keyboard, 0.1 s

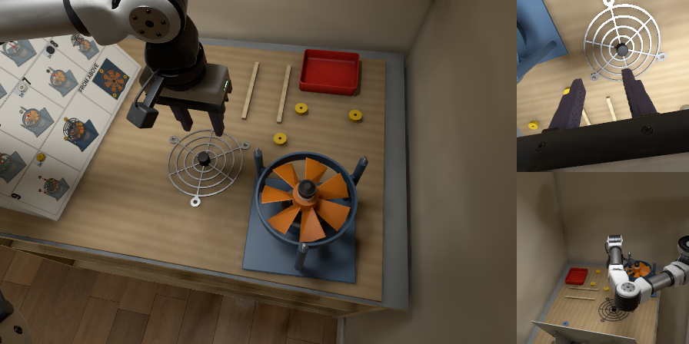R -118 428 300, 0 100 1, -97 0 22, 44. Base. Camera 605, -6 90 44, 100 6 0

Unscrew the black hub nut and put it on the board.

> d20 r9 s13 e8
